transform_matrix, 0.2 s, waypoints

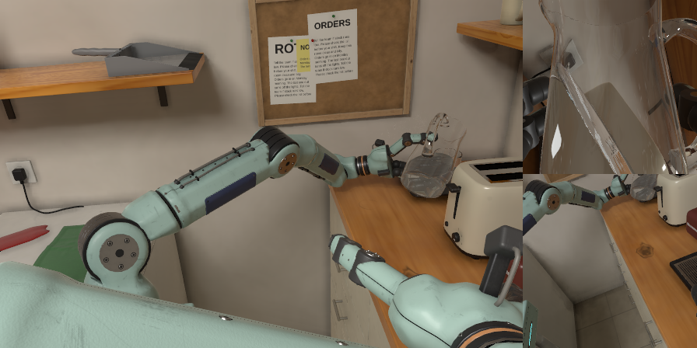R 516 -90 339, 13 92 -37, 91 -26 -33, 152, tips 0 -92 177, 15 90 178, -15 90 178. L 827 620 159, 92 -30 25, -35 -34 88, 99, tips 0 63 176, 15 -58 178, -15 -60 178. Camera 356 -439 642, -1 90 -43, 100 -3 -8
right matrix: 0.402 0.906 0.129 0.516 0.295 -0.262 0.919 -0.090 0.867 -0.332 -0.372 0.339; gripper: 0.152; thumb: 0.000 -0.092 0.177; index: 0.015 0.090 0.178; middle: -0.015 0.090 0.178
left matrix: 0.183 -0.347 0.920 0.827 0.891 -0.336 -0.304 0.620 0.415 0.875 0.248 0.159; gripper: 0.099; thumb: 0.000 0.063 0.176; index: 0.015 -0.058 0.178; middle: -0.015 -0.060 0.178

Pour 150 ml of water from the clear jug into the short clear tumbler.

right matrix: 0.401 0.907 0.130 0.515 0.294 -0.261 0.919 -0.091 0.868 -0.331 -0.371 0.340
left matrix: 0.186 -0.341 0.921 0.827 0.896 -0.325 -0.301 0.619 0.402 0.882 0.245 0.163; gripper: 0.085; thumb: 0.000 0.029 0.173; index: 0.015 -0.027 0.175; middle: -0.015 -0.027 0.175
